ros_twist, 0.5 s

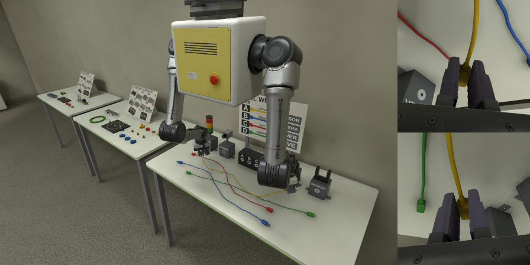R 222 -264 77, 15 -15 -98, 73 69 1, 15. L 179 308 78, 12 18 -98, -82 57 0, 15. Base. Camera -674 -573 876, 61 64 -47, 70 -72 -6

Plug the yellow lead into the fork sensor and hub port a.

right_twist: {linear: {x: 0.021, y: -0.075, z: 0.009}, angular: {x: -0.01, y: 0.00, z: 0.66}}
right_gripper: {position: 0.000}
left_twist: {linear: {x: 0.050, y: -0.181, z: 0.008}, angular: {x: 0.00, y: 0.00, z: -0.73}}
left_gripper: {position: 0.000}
cmd_vel: {linear: {x: 0.000, y: 0.000}, angular: {z: 0.000}}
